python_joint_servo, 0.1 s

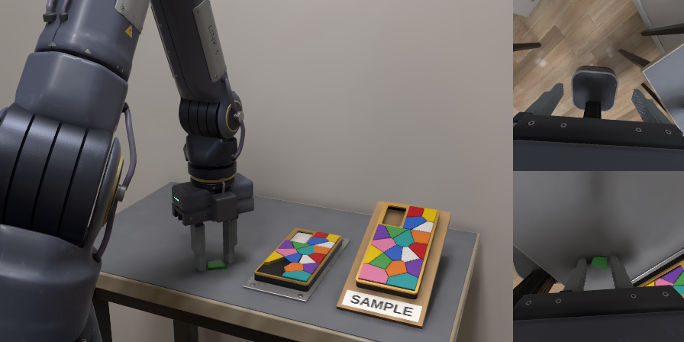R joints 12 27 -38 122 6 22 -59, 287 -426 14, 0 0 -100, 15 -99 0, 37. L joints -39 35 -5 82 -14 75 39, 446 -7 251, 0 0 -100, 0 -100 0, 110. Torso joints 505. Base. Camera -485 -191 437, 88 -35 -33, -37 -93 0
right.servo_j([0.214, 0.464, -0.662, 2.123, 0.101, 0.388, -1.022])
right.gripper.move(0.037)
left.servo_j([-0.673, 0.607, -0.089, 1.439, -0.246, 1.307, 0.684])
left.gripper.move(0.110)
torso.move(0.505)
base.move(0.000, 0.000, 0.000)

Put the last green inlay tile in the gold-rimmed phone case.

right.servo_j([0.218, 0.464, -0.661, 2.122, 0.101, 0.391, -1.024])
right.gripper.move(0.020)
